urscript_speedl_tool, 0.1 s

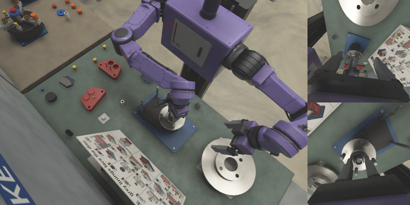R 120 741 307, 0 100 0, -37 0 93, 37. L 272 634 181, -39 88 27, -58 0 -82, 94. Base. Camera 888, 4 90 44, 100 -5 0

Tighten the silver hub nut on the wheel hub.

speedl(in_tool([0.001, 0.000, 0.004, 0.00, -0.01, -1.92]), a=5) # right
rq_move(156) # right
speedl(in_tool([0.000, 0.000, 0.000, 0.00, 0.00, 0.00]), a=5) # left
rq_move(0) # left
set_base([0.000, 0.000, 0.00])
